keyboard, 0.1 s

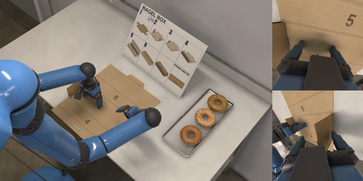R -40 1255 757, -46 77 43, 57 63 -53, 94. L -209 1341 919, 0 100 0, 74 0 -68, 94. Base. Camera 1356, 0 81 59, 100 0 0

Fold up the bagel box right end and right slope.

-
